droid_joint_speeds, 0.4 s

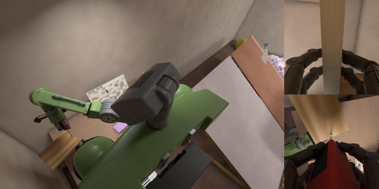R joints -50 67 28 20 61 -150 114, 481 271 444, 2 0 -100, 100 -5 2, 20, tips 20 -17 145, 18 19 145, -18 16 145, -18 -16 145. L joints -6 -29 1 101 -114 -37 46, 466 267 185, 94 34 1, -34 94 1, 11, tips 19 13 145, 18 -13 146, -18 -13 146, -18 14 146. Torso joints 837. Base. Camera -104 188 1158, 51 -45 -74, -63 -77 3

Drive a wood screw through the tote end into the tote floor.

[0.00, 0.01, -0.03, 0.01, -0.01, 0.02, -0.01, 0.95, 0.000, 0.000, 0.000, 0.000, 0.000, 0.000, 0.000, 0.000, 0.000, 0.000, 0.000, 0.000, 0.00, 0.00, 0.00, 0.00, 0.00, 0.00, 0.00, 1.00, 0.000, 0.000, 0.000, 0.003, 0.001, -0.003, 0.003, 0.000, 0.000, 0.000, 0.000, 0.000, 0.000, 0.000, 0.000, 0.000]
